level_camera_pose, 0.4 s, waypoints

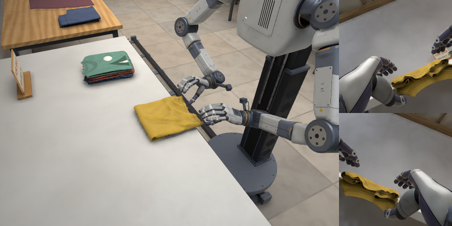R 81 667 847, -62 39 -68, -37 -91 -18, 71, tips 15 4 124, 21 90 125, 4 90 125, -12 90 121, -28 92 108. L 146 667 710, -92 39 -6, 38 91 18, 70, tips 15 -4 125, 21 -89 126, 4 -89 125, -12 -90 122, -27 -88 109. Base. Camera 685, 0 67 74, 100 0 0
R520667462438539432463409482071t500500500i500500500m500500500r500500500l500500500 L536667428408539494538591518070t500500500i500500500m500500500r500500500l500500500 B500500500

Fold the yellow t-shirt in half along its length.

R520670462436535432466407484071 L537670428407535493534593516070l498497499
